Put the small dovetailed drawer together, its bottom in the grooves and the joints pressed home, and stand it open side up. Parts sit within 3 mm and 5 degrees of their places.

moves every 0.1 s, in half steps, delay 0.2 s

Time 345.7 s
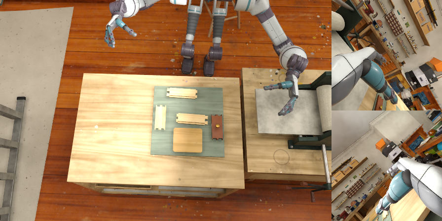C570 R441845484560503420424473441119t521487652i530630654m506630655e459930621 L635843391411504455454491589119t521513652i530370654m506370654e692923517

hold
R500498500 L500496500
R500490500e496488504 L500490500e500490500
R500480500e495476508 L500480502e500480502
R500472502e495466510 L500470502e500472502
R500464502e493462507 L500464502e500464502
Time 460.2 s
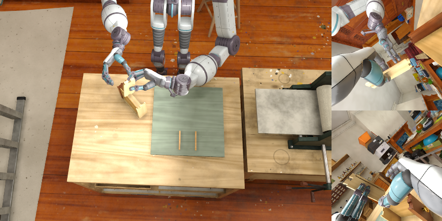C570 R438844426549515414414492449083t521506653i530609655m506609655e399864591 L457833406413493451548504413002t521453653i529430655m505430654e589868487

R443518489526484520500e370408471 L500516504474500472500
R449528482526482522500e385410462 L499516508474500472500
R455532482526482522500e385398453 L499512508472500472500
R461542485526482522500e388386445 L499516510474502472500
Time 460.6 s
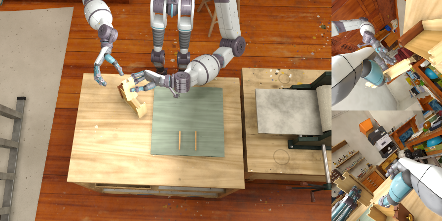C570 R427848425556536425422491438083t521506653i530609655m506609655e372846587 L457836407412500452547479415002t521453653i529430655m505430654e595862481

R463544485526482522500e399382438 L497512510474502472500
R467546485526482522500e413386433 L497512510474500472500
R469552487526484520500e427392430 L497516512474500472500
R471550488526484520500e442402427 L497514512474500472500
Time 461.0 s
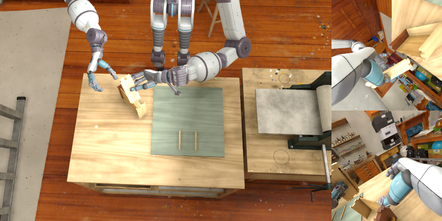C570 R420859423557557441433492426083t521506653i530609655m506609655e352823575 L456840409413508451540453421002t521453653i529430655m505430654e599856475

R473548488526482522500 L497512512472500472500
R473550488526482522500 L497516512474500470500
R473546488524484520500 L495512510474500470500
R481534492519488516500 L495512510474500472500
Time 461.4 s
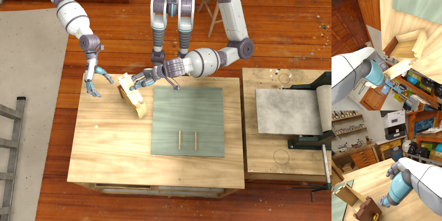C570 R414871421554575461443497418083t521506653i530609655m506609655e342806561 L456843411416515448529431433002t521453653i529430655m505430654e601851470

R488522497513492509500 L495516510474500472500
R494510500508496505500 L497516510474500472500
R498502500502498502500 L497514510474500472500
L497516510474500472500
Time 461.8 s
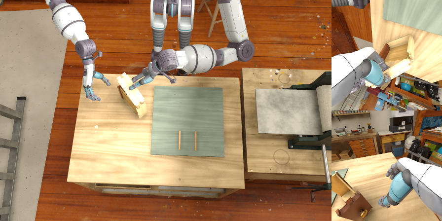C570 R411877420550582472449502414083t521506653i530609655m506609655e341804555 L455847413419521445513415449002t521453653i529430655m505430654e599848464

L495516508474500472500
L496518506474500472500
L496520506474500472500e471496484
L498520506474500472500
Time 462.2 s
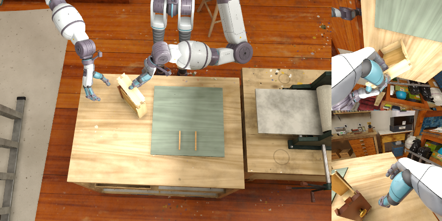C570 R411877420550582472449502414083t521506653i530609655m506609655e341804555 L455851414424525440495406466002t521453653i529430655m505430654e595845460

L498522504476498474500
L498528502482498480500
L498536502489500487500
L500532502495500494500
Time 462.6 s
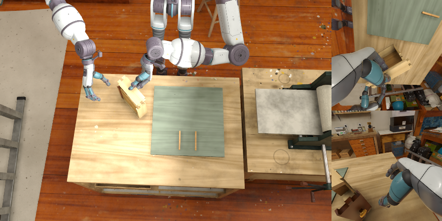C570 R411877420550582472449502414083t521506653i530609655m506609655e341804555 L455855414429527435478404483002t521453653i529430655m505430654e590844457

L502520500
L502510502
hold
hold
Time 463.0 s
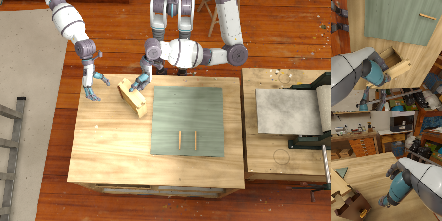C570 R411877420550582472449502414083t521506653i530609655m506609655e341804555 L455860415429528435476404486002t521453653i529430655m505430654e590845458

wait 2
R500500498
hold
R500502498
hold
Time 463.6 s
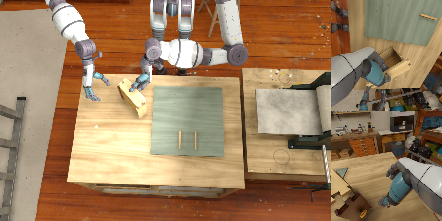C570 R411877420550582472449502414083t521506653i530609655m506609655e341804555 L455860415429528435476404485002t521453653i529430655m505430654e590845458

hold
hold
L492512501500498498500
L488522503500496498500
L488524503
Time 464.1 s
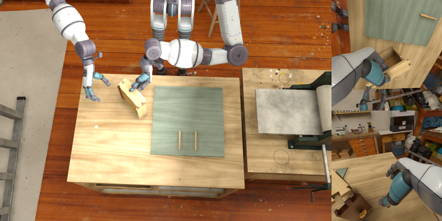C570 R411877420550582472449502414083t521506653i530609655m506609655e341804555 L455860415430528435476404485002t521453653i529430655m505430654e589846458

L494516502500498500500
L498512502
L500510502
L498506502
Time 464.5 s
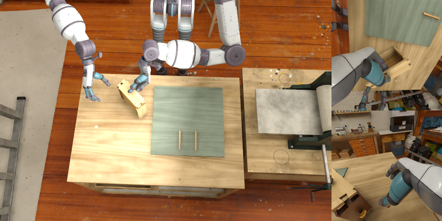C570 R411877420550582472449502414083t521506653i530609655m506609655e341804555 L453865415431529433475404485002t521453653i529430655m505430654e588847459

L496502500
L494500500
L494500502
L496502502502500502500
